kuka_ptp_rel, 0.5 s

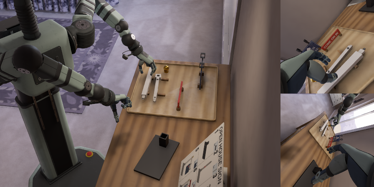R joints 127 -12 42 104 -7 -1 -86, 375 170 933, 32 13 -94, -37 93 0, 81, tips 13 -11 103, 20 89 104, 5 89 105, -9 34 56. L joints 75 145 63 132 18 17 -83, 154 502 850, 1 -7 -100, -81 -58 3, 38, tips 13 -14 104, 20 -65 105, 5 -64 105, -9 -34 56. Torso joints 739. Base. Camera 1237 -424 1918, -59 48 -65, 66 75 -5

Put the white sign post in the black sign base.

R: PTP_REL {A1 -0.15, A2 -0.05, A3 0.17, A4 -0.39, A5 0.22, A6 -0.58, A7 -0.04}
L: PTP_REL {A1 -1.83, A2 -4.12, A3 -8.30, A4 -2.97, A5 -11.50, A6 3.49, A7 -4.92}
L: GRIP(37.8)
